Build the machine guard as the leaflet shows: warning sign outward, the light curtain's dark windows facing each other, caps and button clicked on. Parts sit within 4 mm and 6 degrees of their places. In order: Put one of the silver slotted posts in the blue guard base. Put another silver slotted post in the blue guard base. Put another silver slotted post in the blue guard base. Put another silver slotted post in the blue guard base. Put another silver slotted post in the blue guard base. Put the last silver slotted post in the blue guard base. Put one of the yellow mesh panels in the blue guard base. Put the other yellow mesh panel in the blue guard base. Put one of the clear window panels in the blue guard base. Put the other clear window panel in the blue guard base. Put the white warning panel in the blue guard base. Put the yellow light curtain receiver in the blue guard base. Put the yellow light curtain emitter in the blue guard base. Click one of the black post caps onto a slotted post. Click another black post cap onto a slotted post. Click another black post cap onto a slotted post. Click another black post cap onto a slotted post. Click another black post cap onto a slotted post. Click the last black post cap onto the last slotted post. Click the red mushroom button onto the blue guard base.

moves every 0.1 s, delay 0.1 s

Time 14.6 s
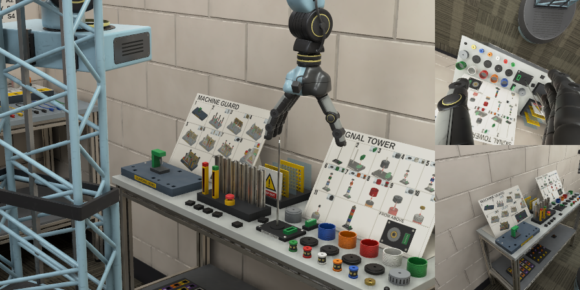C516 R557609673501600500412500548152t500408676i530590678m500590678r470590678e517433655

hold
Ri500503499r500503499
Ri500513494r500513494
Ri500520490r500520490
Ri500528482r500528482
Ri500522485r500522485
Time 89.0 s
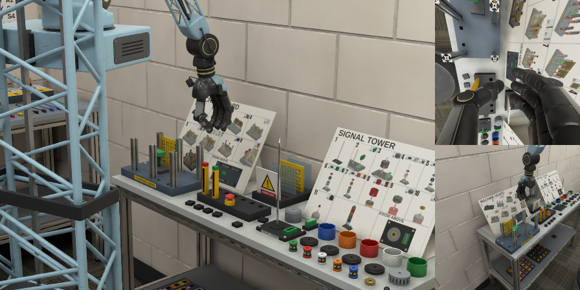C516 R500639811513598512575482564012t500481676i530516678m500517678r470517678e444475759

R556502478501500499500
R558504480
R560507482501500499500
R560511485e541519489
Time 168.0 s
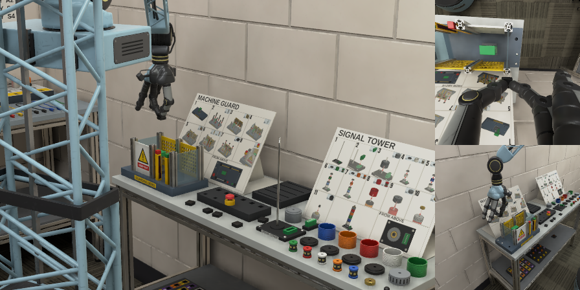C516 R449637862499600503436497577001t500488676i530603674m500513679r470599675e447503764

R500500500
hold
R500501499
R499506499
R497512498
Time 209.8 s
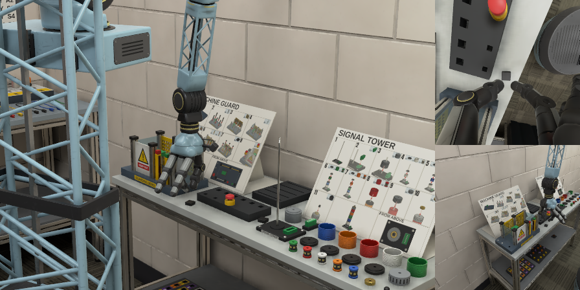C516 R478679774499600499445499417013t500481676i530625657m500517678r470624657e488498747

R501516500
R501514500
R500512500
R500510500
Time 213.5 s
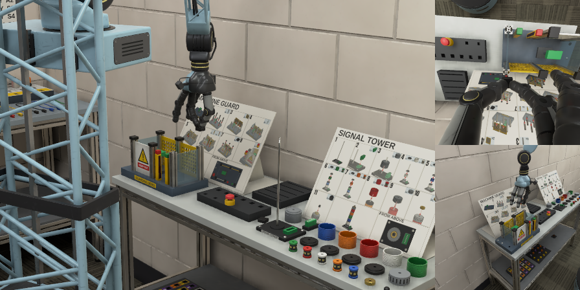C516 R486638818499600502435498576001t500489676i530594676m500513679r470596676e476476748

hold
hold
R500500500
R500501500
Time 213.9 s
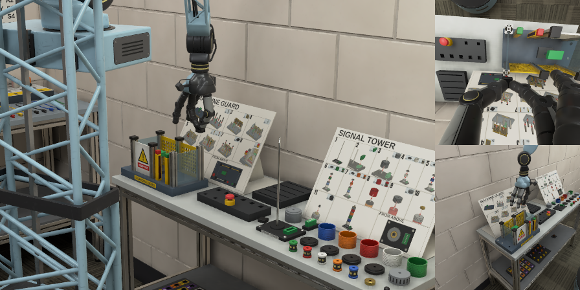C516 R486638817499600502435498576001t500489676i530594676m500513679r470596676e476476748

R500505499
R500510498500501500500
R500516498
R499519498
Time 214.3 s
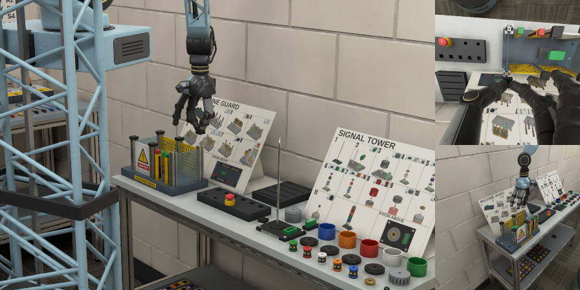C516 R486640817499600502435498576001t500489676i530594676m500513679r470596676e476478749

R499518498
R500515499500500500500
R501511500
R500510500
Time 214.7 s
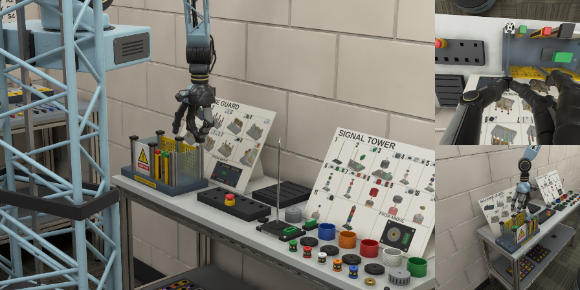C516 R485648817499600502435498576001t500489676i530594676m500513679r470596676e476483751

R500507500
R500506500
hold
hold
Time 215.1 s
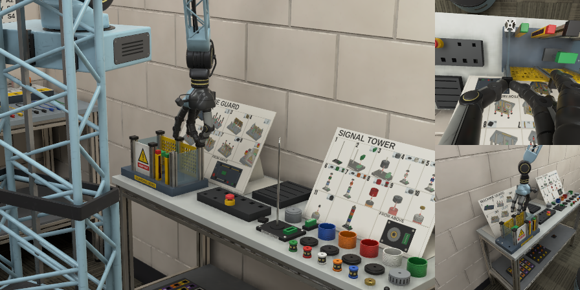C516 R485651817499600502435498576001t500489676i530594676m500513679r470596676e476486751

hold
R500504500
R500506500
R500509499
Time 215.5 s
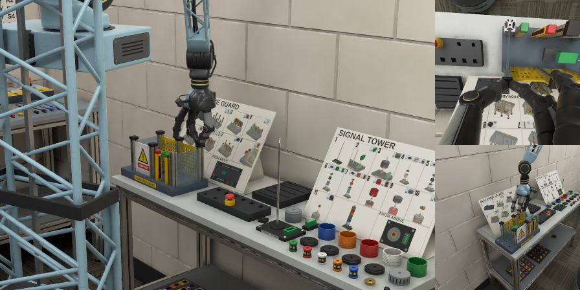C516 R485651817499600502435498576001t500489676i530594676m500513679r470596676e476487751

R500511499
R500511499
R500512499
hold
hold
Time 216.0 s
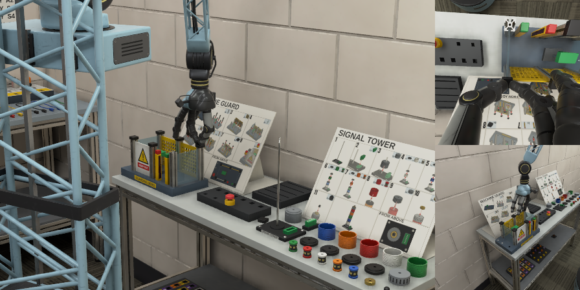C516 R485651817499600503435497576001t500489676i530594676m500513679r470596676e476487751

R500509499
R500507499t500524487m500462478
R500504499t500516491i500508496m500471484r500507497
R500501499t500501497i500517491m500491494r500517491
Rt500491499i500525484m500505498r500522487
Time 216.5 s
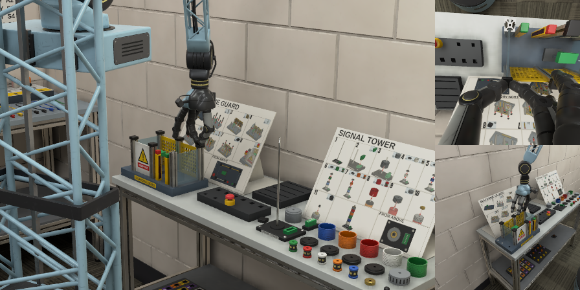C516 R485651817499600502435498576002t500488676i530598675m500513679r470599674e476487751

R501500500t500490500i500517489m500508500r500518488
R500498500t500489501i500514490m500510501r500512491
R500497500t500493501m500506501r500507494
R500495500t500498500i500506495m500502500r500505495
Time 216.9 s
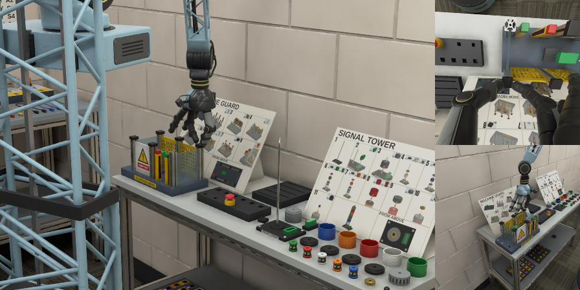C516 R485651817499600502435498576018t500478676i530621660m500520678r470621661e476487751

R500492500t500502500i500502498m500498500
R500490500500503500500t500503499m500496499r500502498
R500490499500507500500t500510497i500496503m500485495r500497503
R500492499499514500500t500502500i500501500m500498500r500501500
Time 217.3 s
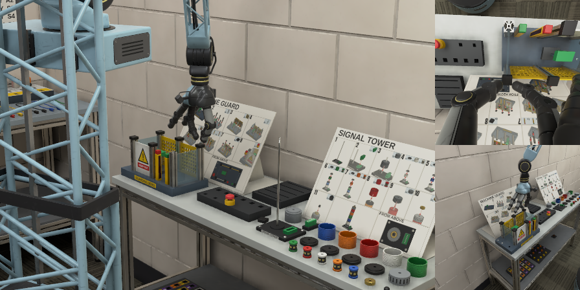C516 R485648817499600502438498578016t500479676i530624657m500518678r470624657e476484751

R500494500499521500500t500505499i500499501m500493498r500498501
R499494501500529500500t500511496i500494505m500486494r500497503
R500494500500536499500t500498501i500502499m500504502r500503497
R500495500500540499500t500496502r500505496
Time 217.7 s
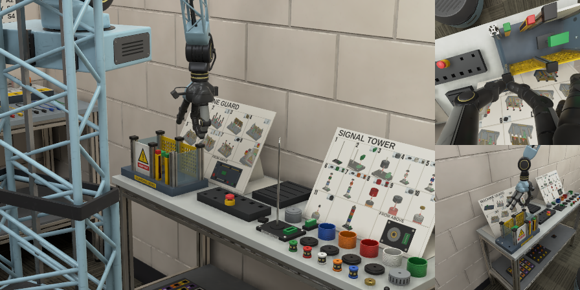C516 R485645817500600502468498595000t500487673i530620661m500507674r470620661e472481752

R499497500500542500500
R500498500500543500500
R500498500500543500500
R500499500500542500500
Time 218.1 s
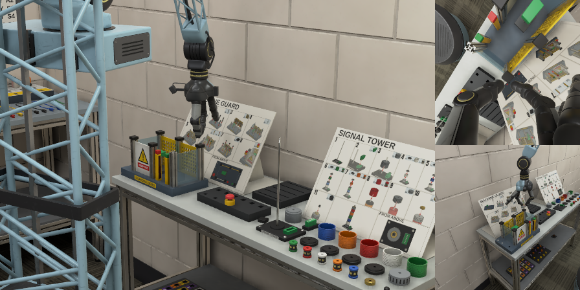C516 R486644817501600502530498596012t500481676i530625657m500517678r470623658e463479755

R499501500500542500500r500502498
R500502500499542499500
R500503500499542499500
R501505497500542500500
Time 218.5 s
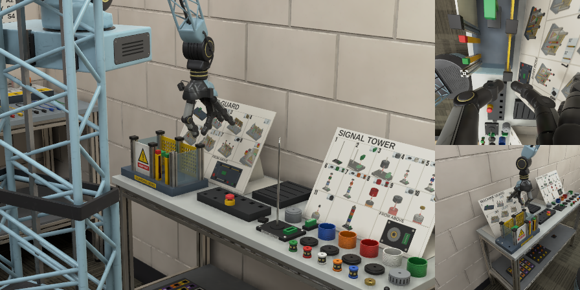C516 R485644816501600500580499560012t500481676i530625657m500517678r470623659e454480758

R505506492500542500500
R511508483500543499500r500503497
R515510476500543499500
R521514466500542500500
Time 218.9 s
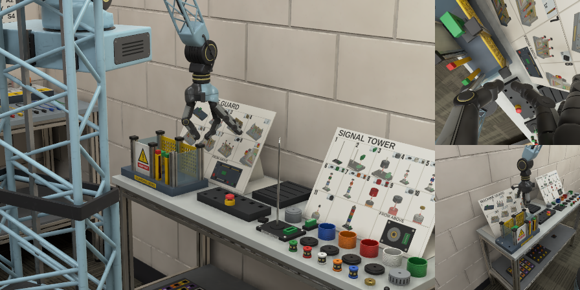C516 R488647812502600499600499501012t500481676i530625657m500517678r470623659e448483760

R527516459500542500500
R532519451500542500500
R533520448500542499500
R534521446500542499500
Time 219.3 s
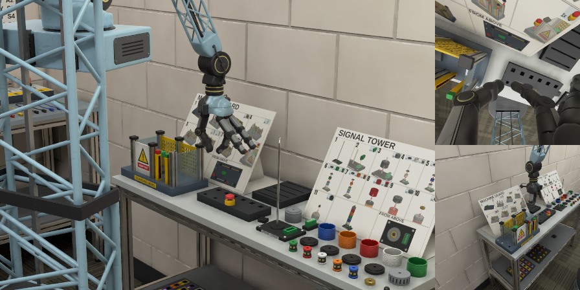C516 R502656791501600499577499437013t500481676i530625657m500517678r470622659e456486759

R534521446500543500500
R535522446500543500500
R534523446500542500500
R534522446500542499500
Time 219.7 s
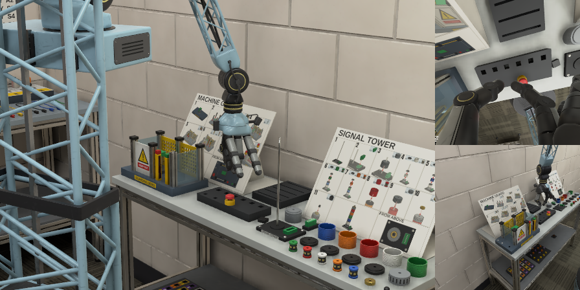C516 R514664771500600499532499405013t500481676i530625657m500517678r470622659e467489756

R533521447500542499500e536516486
R532519450500541499500
R529518455500538500500
R523516462500532500500
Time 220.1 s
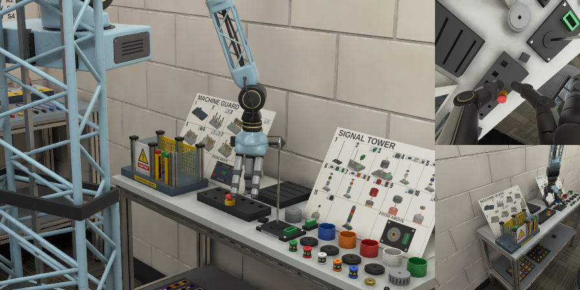C516 R528673750500600499472499404013t500481676i530625657m500517678r470622659e482496750

R518513471500525500500
R512509480500517500500
R508505488500510499500
hold
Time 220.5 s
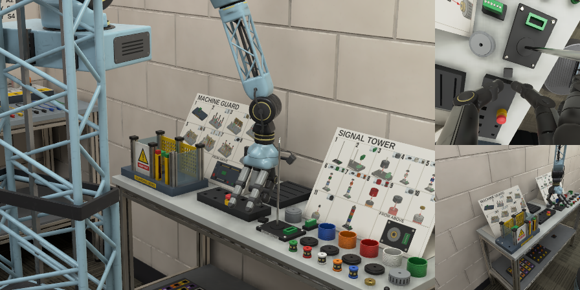C516 R535677738499600500442499419013t500481676i530625657m500517678r470622659e492501744

R500501498499501500500
R499500500
R500500500500500500500
hold
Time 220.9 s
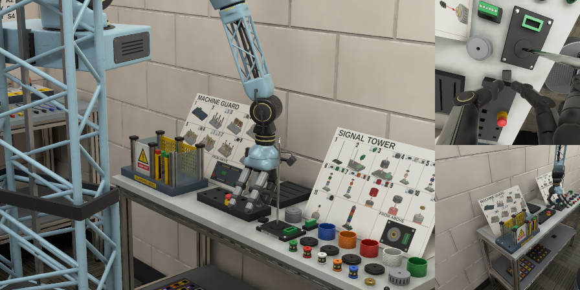C516 R535678738499600499440499420013t500481676i530625657m500517678r470622659e493502744

hold
R500504500500499500500
R501509500
R502514499500499500500
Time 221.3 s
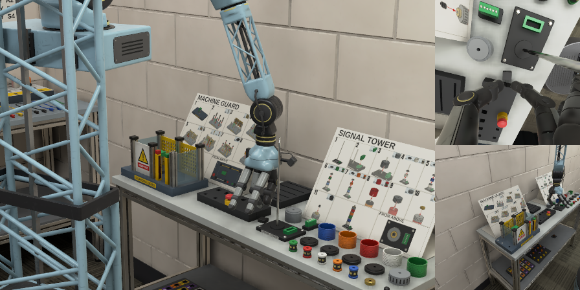C516 R535679737499600499441499419013t500481676i530625657m500517678r470622659e493502744

R503516499500498500500
R501516500
R500514500
R500510501
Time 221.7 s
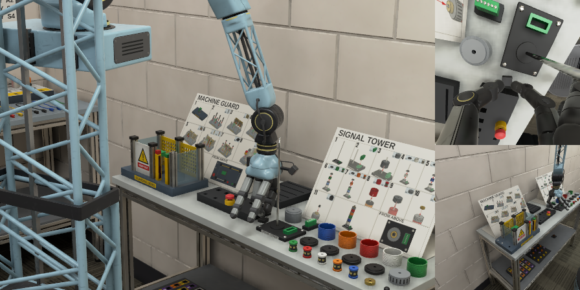C516 R536686737499600499442499418013t500481676i530625657m500517678r470622659e495508743

R500508500t500502500m500498500r500502498
R500505500t500505500m500495500
R500502500
Rt500505500m500495500
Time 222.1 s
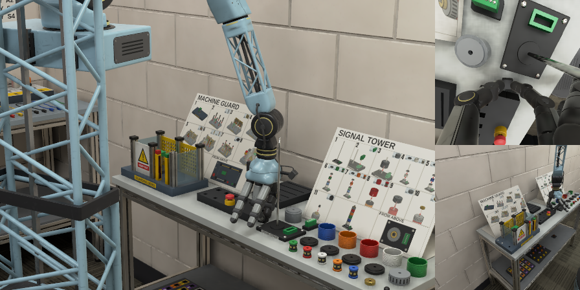C516 R536688737499600499442499418008t500484676i530625657m500515679r470621660e495511743

Rt500506500m500494500
Rm500493499
R500502500t500506500m500492499
Rt500506498i500499501m500489496
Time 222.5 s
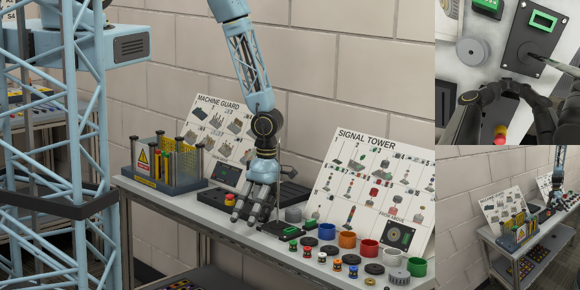C516 R536688737499600499442499418003t500488676i530625657m500514680r470621660e495511743

Rt500514493i500495504m500476488r500499500
R500502500t500522487i500493506m500464479r500496503
R500499500t500525486i500493506m500461476r500493505
R500493500i500492506r500494504
R500484500i500492506r500496502
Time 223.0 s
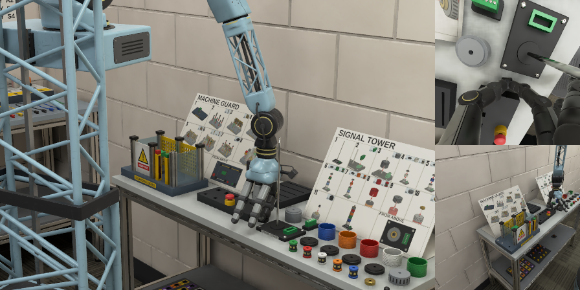C516 R536688737499600499442499418001t500488676i530619662m500513679r470613666e495511743

R500476500i500492506
R498473504500499500500i500492505r500502499
R494472509500497500500i500492505e485477508
R488472517500493500500
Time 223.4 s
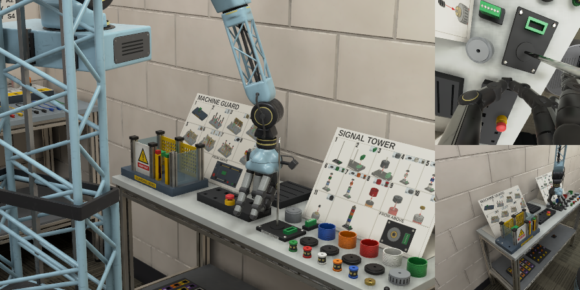C516 R536678738500600500443499418001t500488676i530608670m500513679r470605672e493500744

R482472524499490500500i500494503
R475472533499487500500
R469472540500483500500i500495502
R462472545500479500500i500495502
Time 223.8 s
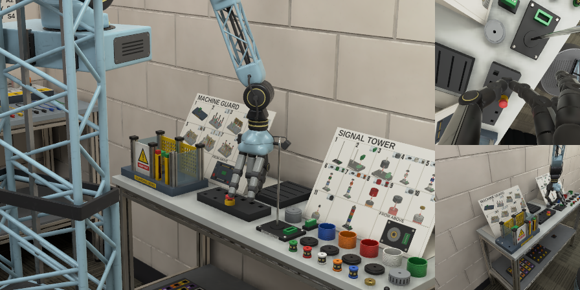C516 R529667747500600499454499411001t500488676i530601673m500513679r470608670e483492749

R458473545500476501500i500495502
R454474545499472501500
R453474544500469500500
R450475541500468500500
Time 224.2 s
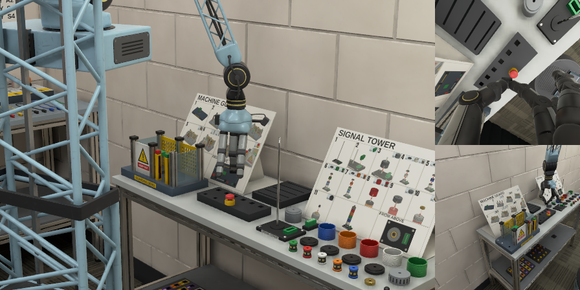C516 R512656766500600499487499401001t500488676i530596675m500513679r470608670e464482755

R449475538500468500500
R447478536500471500500
R447479534500474500500
R448481530500477500500
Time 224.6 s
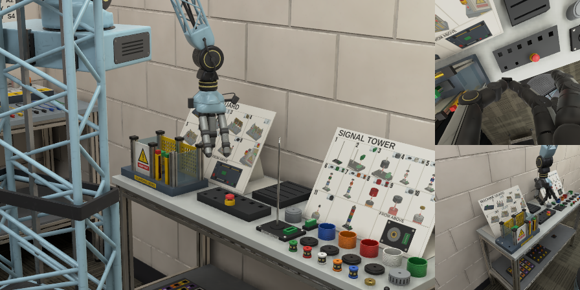C516 R488645785501600500537499407001t500488676i530596676m500513679r470608670e441471758

R451483525500481501500
R458486520500485501500
R468489515500489500500
R478494510500492500500
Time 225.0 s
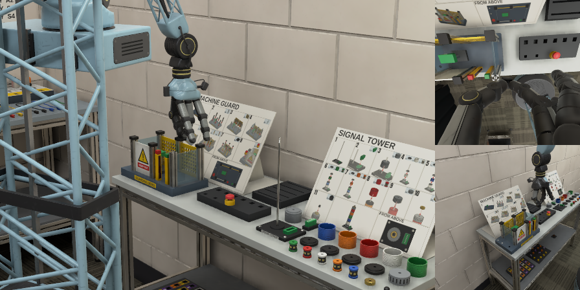C516 R470638794501600500558499419001t500488676i530596676m500513679r470608670e429467758

R486498505500495501500
R494503502
R499506501
R500505500500500500500
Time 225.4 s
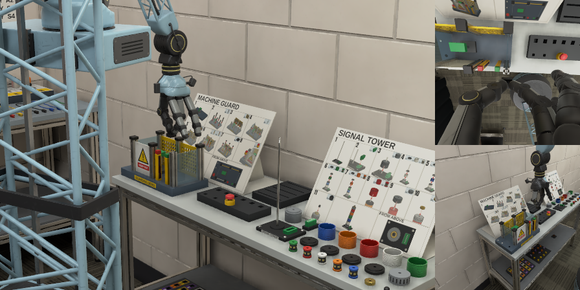C516 R463637797501600500565499424001t500488676i530596676m500513679r470608670e425466758

hold
hold
hold
R502506501
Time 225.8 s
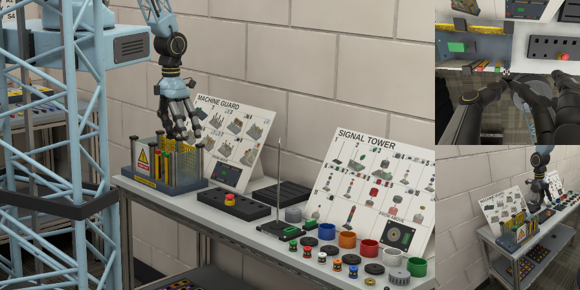C516 R463638797501600500565499424001t500488676i530596676m500513679r470608670e425467758

R503512502
R503517503
R503518503
R503518501
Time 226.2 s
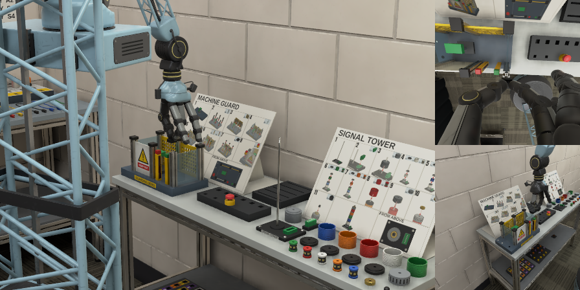C516 R464643798500600499565499424001t500488676i530596676m500513679r470608670e426471760

R502515501
R501511500
R499509499
R499507500
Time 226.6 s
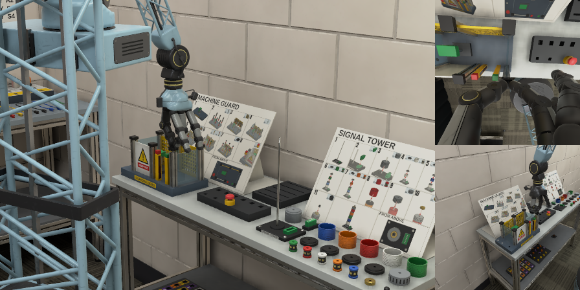C516 R465650798501600499565499424001t500488676i530596676m500513679r470608670e428478762

R500506500
hold
hold
hold
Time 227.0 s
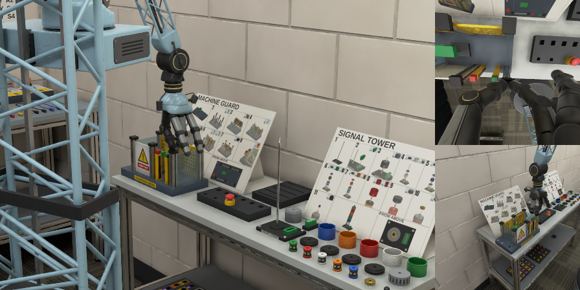C516 R465651798501600500565499424001t500488676i530596676m500513679r470608670e429479762

hold
R500504500
R500506500
R500508499
R500510499
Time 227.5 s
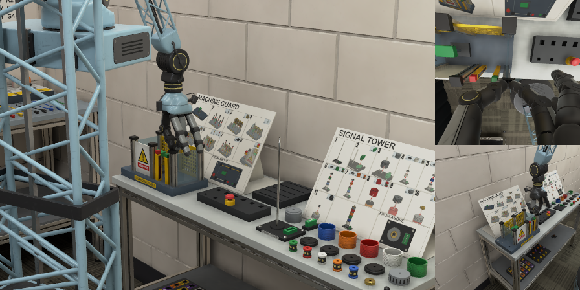C516 R465652798501600500565500424001t500488676i530596676m500513679r470608670e429479762

R500511499
hold
R500512499500500500500
hold
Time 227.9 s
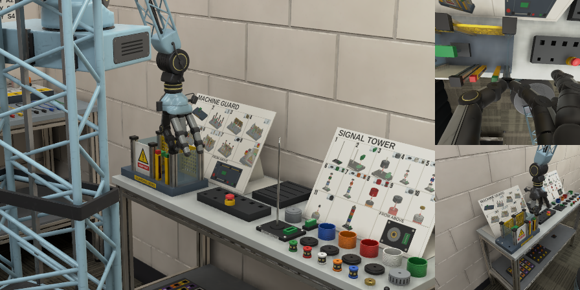C516 R465652798500600500565500424002t500488676i530596676m500512679r470608670e429479762

hold
R500509499e497508502
R500506499t500525487m500462478
R500503499t500517491i500507497m500472485r500504497
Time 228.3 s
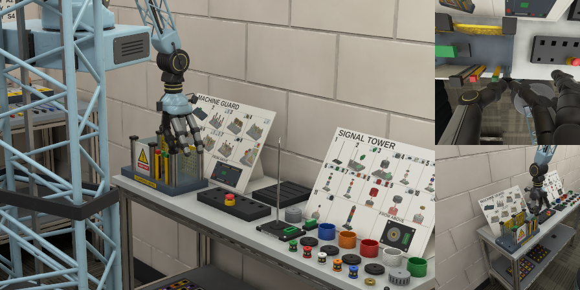C516 R465652798500600500565500424002t500488676i530596676m500512679r470608670e429479762

R500501499t500502497i500520489m500491495r500510493
R500500500t500492499i500518489m500506499
R500499500t500490500i500518488m500509500r500516487
Rt500490500i500513489m500511500
